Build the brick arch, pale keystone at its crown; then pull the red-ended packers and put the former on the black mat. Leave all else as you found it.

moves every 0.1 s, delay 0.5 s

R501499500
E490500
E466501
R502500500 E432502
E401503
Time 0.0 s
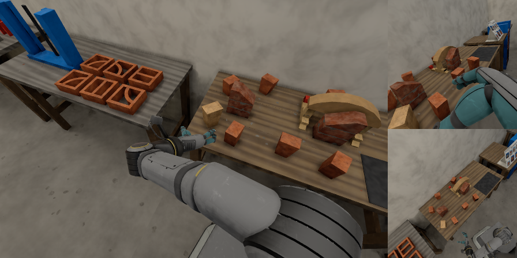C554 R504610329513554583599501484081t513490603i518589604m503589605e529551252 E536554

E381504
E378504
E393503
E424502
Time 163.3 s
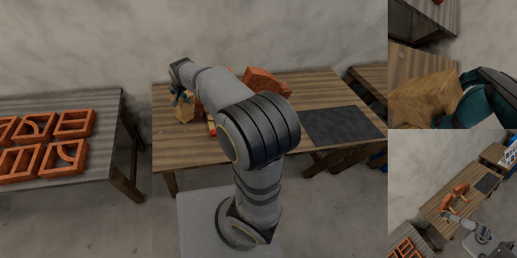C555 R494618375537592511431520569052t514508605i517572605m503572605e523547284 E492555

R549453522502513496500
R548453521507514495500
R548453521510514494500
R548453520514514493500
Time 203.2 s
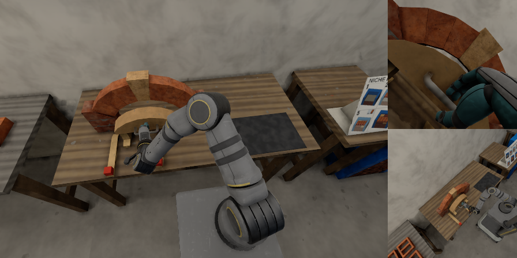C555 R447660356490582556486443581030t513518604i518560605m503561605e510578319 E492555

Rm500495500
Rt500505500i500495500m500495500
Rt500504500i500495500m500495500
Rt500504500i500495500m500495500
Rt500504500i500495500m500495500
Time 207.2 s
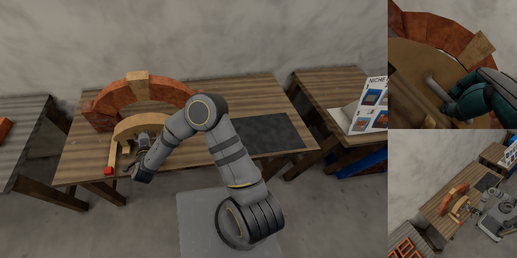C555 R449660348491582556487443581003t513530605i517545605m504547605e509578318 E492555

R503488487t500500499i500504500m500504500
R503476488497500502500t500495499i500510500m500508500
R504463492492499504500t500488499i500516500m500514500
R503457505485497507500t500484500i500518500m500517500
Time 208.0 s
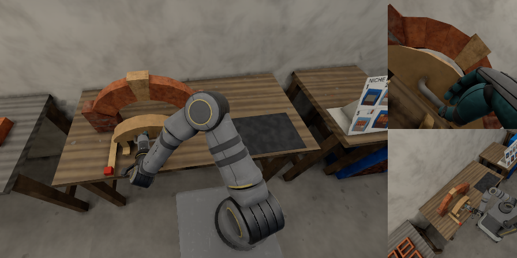C555 R449656343490583555488445582016t513524604i518553605m504553605e510575317 E492555

R499465544471492516500i500508499m500510500e543499500
R499474538476493515500i500504499
R499489529483495512500i500502500
R500501518490497508500
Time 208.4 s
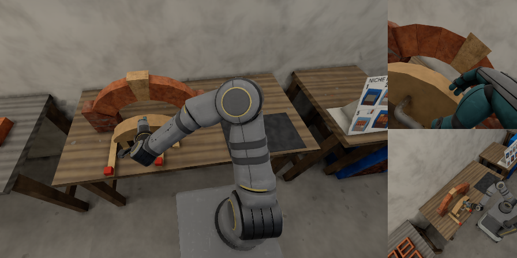C555 R449643349478592533488464593059t512503605i518576605m504575605e525563313 E492555

R500505509
hold
hold
hold
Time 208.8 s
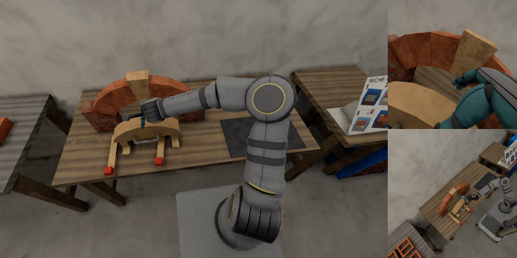C555 R448633362461592499484494598081t512492604i518588604m504588605e542562313 E492555

hold
hold
R501500500
R501501500
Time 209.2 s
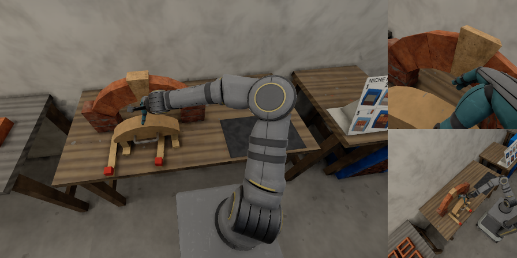C555 R448635364458591495483497598081t512491604i518588605m504588605e543565315 E492555

R501502501
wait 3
R499508499
R497516499
R495525498
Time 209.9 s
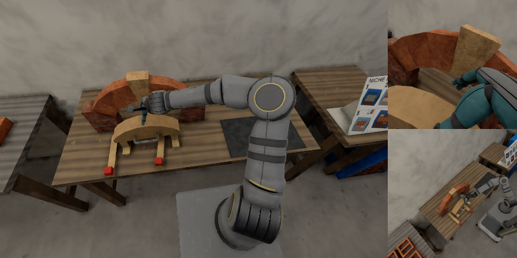C555 R448635364458591495483497598081t512491604i518588605m504588605e543565315 E492555

R495528499
R496527499
R497523499
hold
R499507499
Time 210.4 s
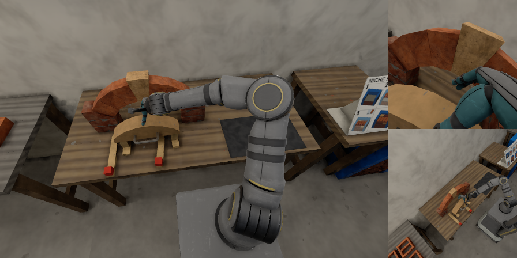C555 R447638364458591495483497598081t512491604i518588605m504588605e541566317 E492555

hold
hold
hold
Rt500506501i500497501m500497500
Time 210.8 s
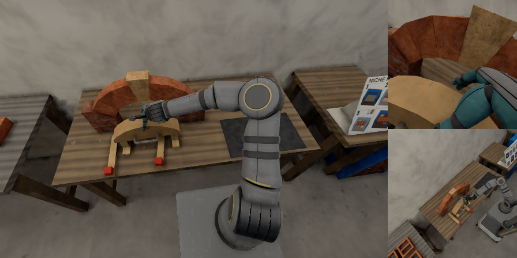C555 R446647364458591495483497598081t512491604i518588605m504588605e539570320 E492555

Rt500512501i500492501m500491500
Rt500515501i500488501m500488500
Rt500512500i500490500m500488500
Rt500501500i500497500m500488500
Rt501512500i500496501m500497500
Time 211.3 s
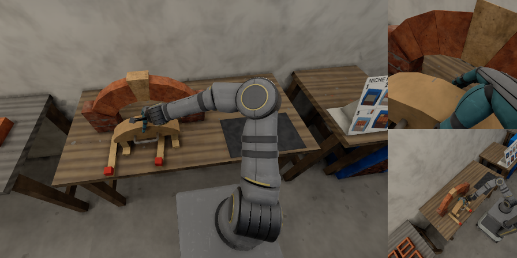C555 R446648363458591495483497598081t512492604i518587605m504587605e539570320 E492555

Rt501526498i500487501m500493499
Rt502538494i499480500m500490499
Ri499479500m500488499
Ri499477499m500486499
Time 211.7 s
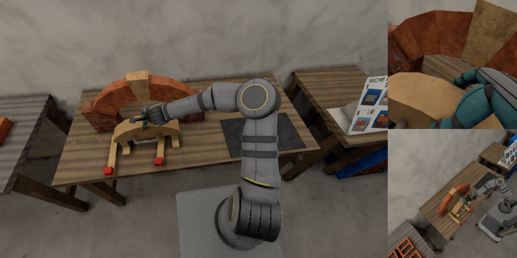C555 R446648363458591495483497598064t513502604i518578606m504578605e539570320 E492555

hold
hold
hold
R501500501e497497498
Re493492494
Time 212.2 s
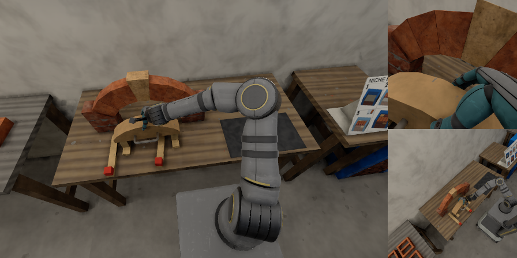C555 R446648363458591495483497598062t512504605i517578606m503578605e539570320 E492555

R501498501e490487490
R501490500e492484487
R502479499e498482484
R507463494e506476477
R513451488e513469468
R524442482501501501500e521464457
R534443481t505536493e526463448
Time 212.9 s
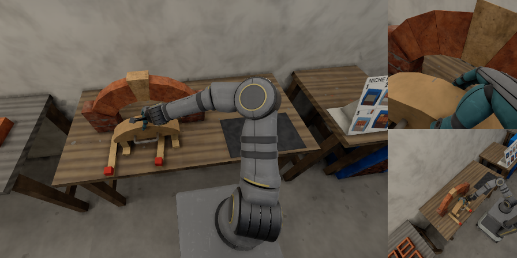C555 R446648363458591495483497598062t513503605i517578606m503578605e536567318 E492555

R548454484502501503500e533470446
R559469491503501504500e537479448
R567484498504501505500e538488454
R571494504505501505500e540497461
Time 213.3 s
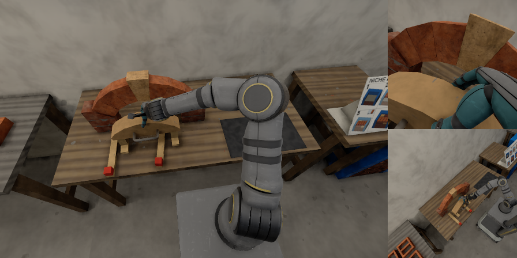C555 R448637361458590495483497599062t511504605i517578606m503578605e540558309 E492555

R572501507505500506500e551510473
R573504509505500507500e556520480
R572505510505500507500e550519478
R572505510505501506500e533512473
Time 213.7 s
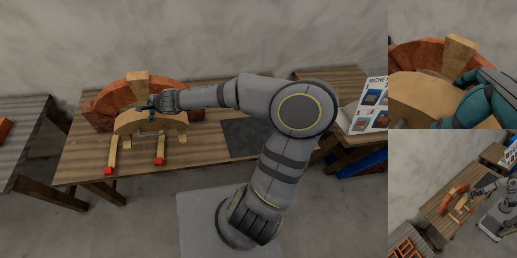C555 R463623357454589498485494599062t512504605i517578606m503578605e551550292 E492555

R570506510505501505500e511501471
R570506511504502504500e496495476
R571507510502501503500e491493483
R574508509500501502500e489492489
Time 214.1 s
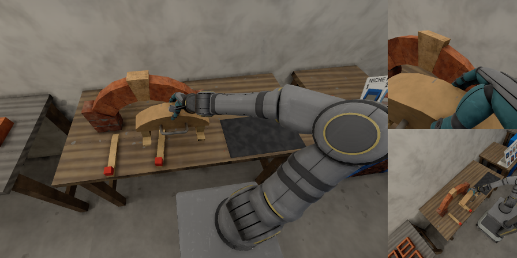C555 R486624360449586503486488598062t512504605i517578606m503578605e568553283 E492555

R573506509500502501500e491495497
R572505511499503500500e495498502
R571505511498504499500e499501505
R570505511497504497500e503503508
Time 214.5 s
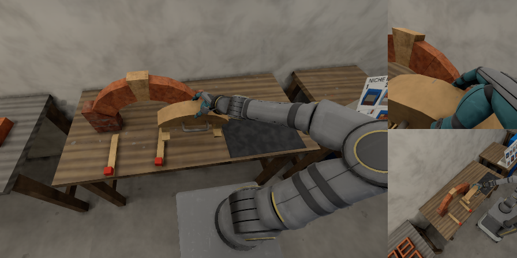C555 R505625364444583509488482598062t512504605i517578606m503578605e571554276 E492555

R570504511497505496500e505505510
R570504511496505495500e507506512
R570504512495505494500e508508514
R570504512494506493500
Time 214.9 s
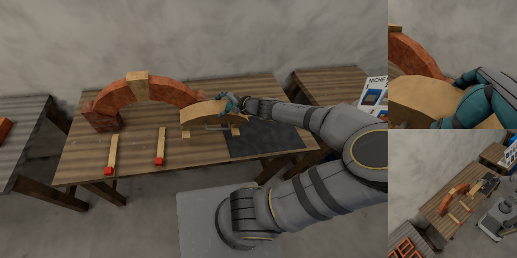C555 R531629368443581509490482598062t512504605i516578606m503578605e569552275 E492555

R569504512494506493500
R569504512494506493500
R567507511495505493500
R562510510495505494500
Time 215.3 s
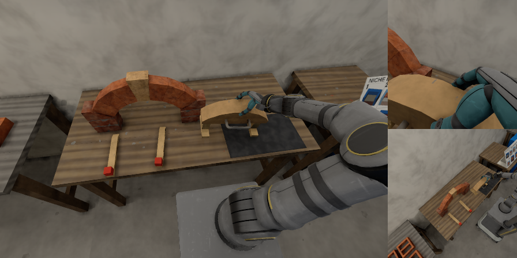C555 R554631371446584509494486599062t512504605i516578606m503578605e571555278 E492555

R545516507496504495500
R526520504
R511516502
hold
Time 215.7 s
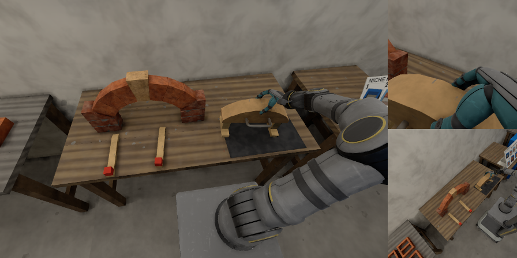C555 R574633375452588506499493600062t512504605i516578606m503578605e574558282 E492555

hold
hold
hold
R500497500
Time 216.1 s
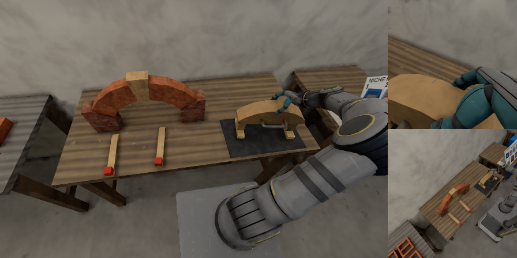C555 R591640378457590503503498600062t512504605i517578606m503578605e580565288 E492555

hold
hold
R499496500
hold
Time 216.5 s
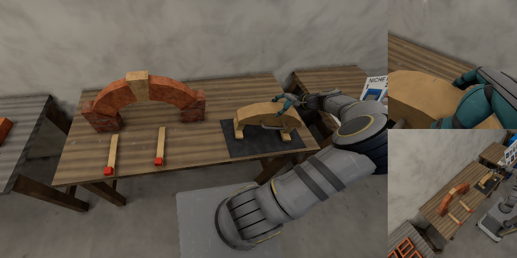C555 R591642378458591503503498600062t512504605i517578606m503578606e580565288 E492555

hold
hold
hold
R499501499500500497500
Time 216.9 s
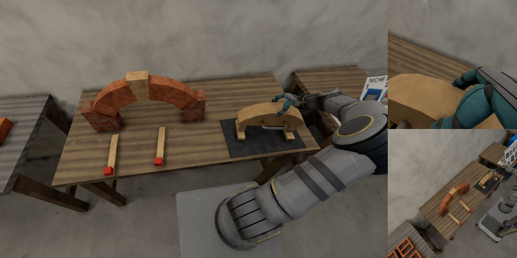C555 R591642378458591504504498600062t512504605i517578606m503578606e580565288 E492555

R498506498500500495500
R498509498500500495500
R499510499
R500509499
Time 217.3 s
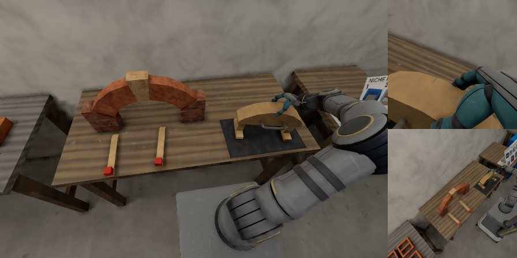C555 R591642378458591504503498600062t512504605i517578606m503578606e580565288 E492555

R500508500
R500504500
hold
hold
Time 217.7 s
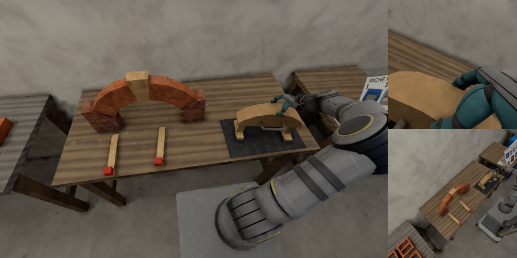C555 R591644378462592504503498600062t512504605i517578606m503578606e580565288 E492555

R499503500t502528497i501483500m500489499
Rt501510500i500494501m500496500
Rt500499500i500501500m500501500
Rt500499500i499501500m500501500
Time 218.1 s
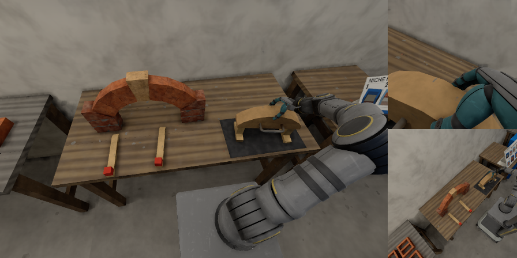C555 R591647378462593504503497600062t512504605i517578606m503578606e581566289 E492555

R499501500t500498500i500501500m500502500
R499497500t500498500i500502500m500502500
R501485498t500494500i500505500m500506500
R502471495t500490499i500507499m500509500
R496459485i501506499m500506500
R488451474m500502500
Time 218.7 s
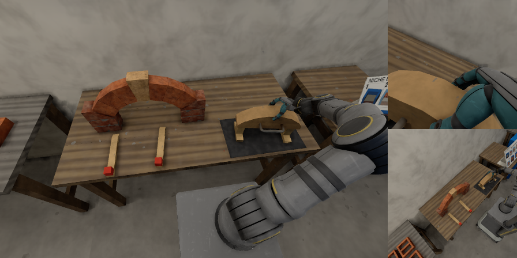C555 R591648378462593504503497600066t512501604i517580606m503580605e581566289 E492555

R480450464t501499500
R477452460i500499500
R478461464
R482470472
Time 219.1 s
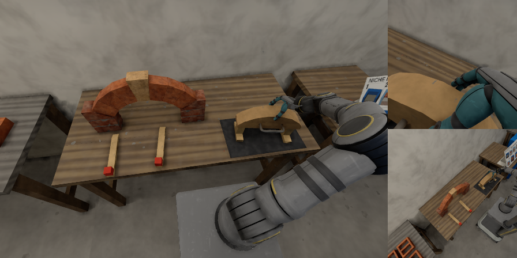C555 R591642377462593504503497600081t512493604i517587605m503587606e578562287 E492555

R489482483i500503499
hold
R498497497
hold
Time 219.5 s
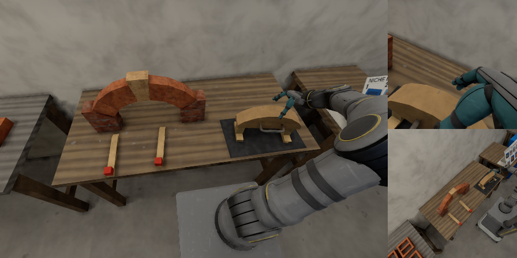C555 R585626366463593504504497600081t513491604i518586605m503588606e564550277 E492555

hold
hold
hold
hold
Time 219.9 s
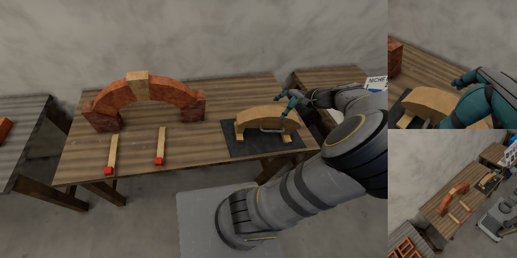C555 R582620360463593504504497600081t513491604i517585606m503588606e558547275 E492555

hold
hold
hold
hold
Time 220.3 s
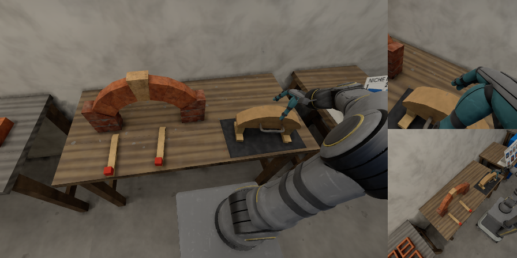C555 R582620360462593504503497600081t513491604i517586605m503588606e558547275 E492555

hold
hold
hold
hold
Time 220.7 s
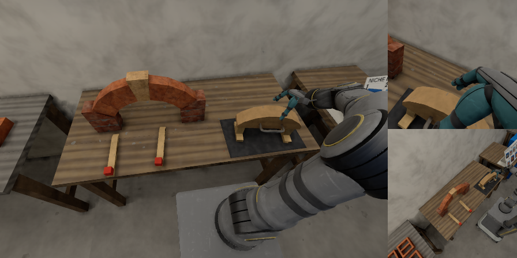C555 R582620360462593504503497600081t513491604i517586605m503588606e558547275 E492555

done
